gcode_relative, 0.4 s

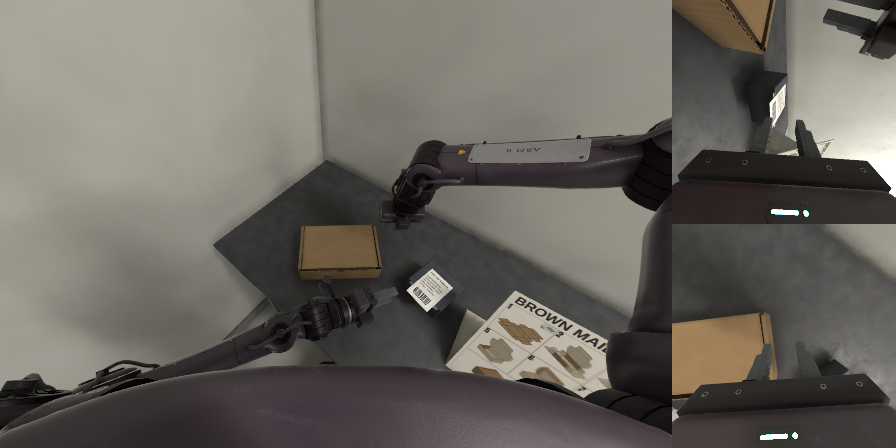R 539 -175 160, 26 0 -97, 0 -100 0, 34. L 333 -139 127, 36 -89 -27, 12 -25 96, 32. Base. Head 0 53. Camera 130 -1 708, 60 0 -80, 0 -100 0

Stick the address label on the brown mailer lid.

T1 G91 G1 X-0.1 Y-0.8 Z-0.1
T2 G91 G1 X-9.0 Y-26.5 Z-6.1 A-3.5 B0.2 C1.2 S32.2
